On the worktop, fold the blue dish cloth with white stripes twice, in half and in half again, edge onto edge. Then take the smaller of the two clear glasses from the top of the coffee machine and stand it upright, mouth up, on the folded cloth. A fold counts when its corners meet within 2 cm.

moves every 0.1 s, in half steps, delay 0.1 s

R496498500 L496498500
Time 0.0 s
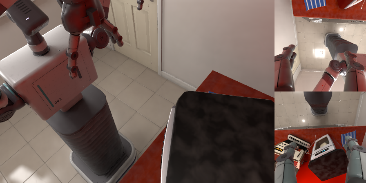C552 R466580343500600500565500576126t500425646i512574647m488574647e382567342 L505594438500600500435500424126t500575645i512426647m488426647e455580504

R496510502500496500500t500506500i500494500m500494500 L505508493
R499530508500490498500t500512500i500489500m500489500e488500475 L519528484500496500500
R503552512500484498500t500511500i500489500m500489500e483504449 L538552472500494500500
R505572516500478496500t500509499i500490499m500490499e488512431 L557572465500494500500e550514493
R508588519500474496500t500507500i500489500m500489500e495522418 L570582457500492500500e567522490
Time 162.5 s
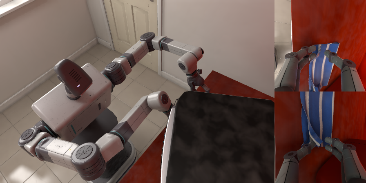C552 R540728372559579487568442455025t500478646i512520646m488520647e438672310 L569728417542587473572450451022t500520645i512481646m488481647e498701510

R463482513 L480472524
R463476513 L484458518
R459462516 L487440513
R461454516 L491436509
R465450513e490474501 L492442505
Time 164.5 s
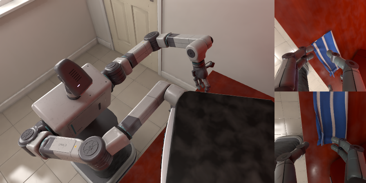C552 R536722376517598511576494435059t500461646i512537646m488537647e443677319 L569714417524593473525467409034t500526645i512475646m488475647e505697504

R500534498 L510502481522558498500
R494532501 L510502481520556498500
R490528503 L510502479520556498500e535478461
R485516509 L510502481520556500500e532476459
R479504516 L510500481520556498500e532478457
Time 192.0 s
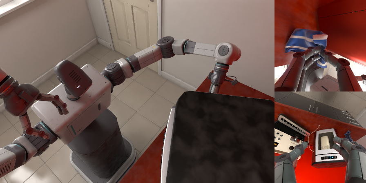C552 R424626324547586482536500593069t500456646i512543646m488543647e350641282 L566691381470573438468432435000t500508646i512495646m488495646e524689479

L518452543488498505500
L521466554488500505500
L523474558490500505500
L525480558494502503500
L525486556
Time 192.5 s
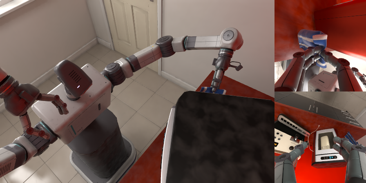C552 R424626324547587482536500593069t500456646i512543646m488543647e350641282 L571681393467565431472424441000t500508646i512495646m488495646e523689481

L523494554
L523500554
L525504556
L527504554
L527502552e503490492
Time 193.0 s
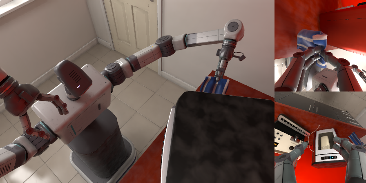C552 R424626324547587482536500593069t500456646i512543646m488543647e350641282 L579681407467564431472424442000t500508646i512495646m488495646e522689482

L525500554500502500500
L525498554
L525502552
L522500544e507484483
Re502502500 L515500535e499470490
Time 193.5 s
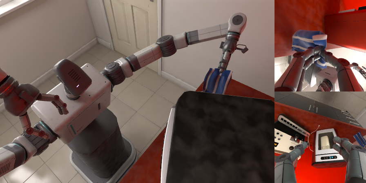C552 R424626324547587482536500593069t500456646i512543646m488543647e350640282 L587683421466564431472423443000t500508646i512495646m488495646e523687479

L508498525e498474496
L501496514e497484492
L496496504
hold
L496496498
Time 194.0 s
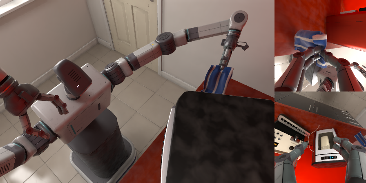C552 R424626324547586482536500593069t500456646i512543646m488543647e349640282 L589683426466564431471423442000t500508646i512495646m488495646e523682479

hold
hold
hold
hold
hold
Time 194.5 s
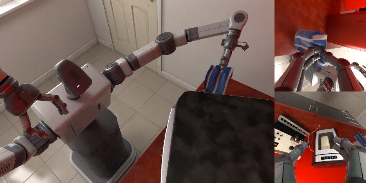C552 R424626324547587482536500593069t500456646i512543646m488543647e350640282 L589683426466564431471423442000t500508646i512495646m488495646e522682479

hold
hold
hold
hold
hold
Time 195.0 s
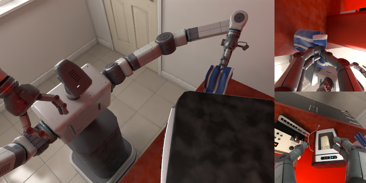C552 R424626324547587482536500593069t500456646i512543646m488543647e350640282 L589683426466564431471423442000t500508646i512495646m488495646e523682479

hold
hold
hold
hold
hold
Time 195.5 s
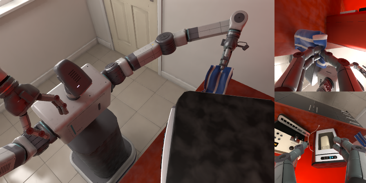C552 R424626324547587482536500593069t500456646i512543646m488543647e350640282 L589683426466564431471423442000t500508646i512495646m488495646e523682479

hold
hold
hold
hold
hold
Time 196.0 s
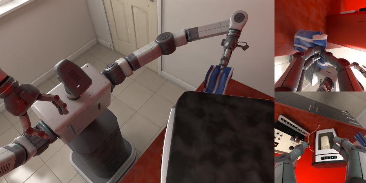C552 R424626324547587482536500593069t500456646i512543646m488543647e350640282 L589683426466564431471423442000t500508646i512495646m488495646e523682479

hold
hold
hold
hold
hold
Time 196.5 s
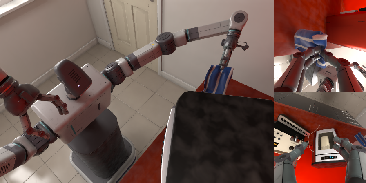C552 R424626324547587482536500593069t500456646i512543646m488543647e350640282 L589683426466564431471423442000t500508646i512495646m488495646e523682479

hold
L478496504500486500500
L457494508500470500500
L435492514500456500500
L427490513500448500500
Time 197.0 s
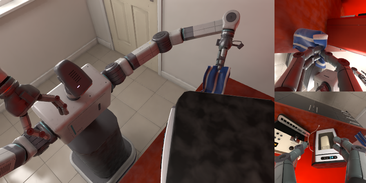C552 R424626323547587482536500593069t500456646i512543646m488543647e350640282 L584683427476565428480424438000t500508646i512495646m488495646e518686488

L423490513498444500500
L425492511498442500500
L425496513500442500500
L425498515500444500500e435564540
L429498515500448500500e444554529
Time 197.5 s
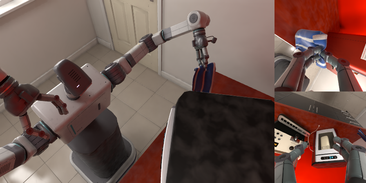C552 R424626323547587482536500593069t500456646i512543646m488543647e350640282 L566682430516565425513424437000t500508646i512495646m488495646e498704510

L433500514498452500500e448546523
L431502516500454500500e451538518
L432502520500454502500e457532514
L437508518500454502500e461526512
L445514515500454500500e465524509
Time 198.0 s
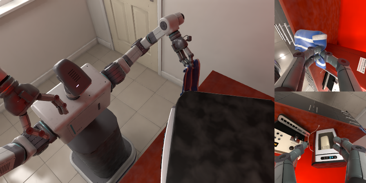C552 R424625324547587482536500593069t500456646i512543646m488543647e350640282 L549684435547564439539423449000t500508646i512496646m488495646e483717516

L459526512500468500500
L470536507500482502500
L484544501
L496548496
L509546491e478520500
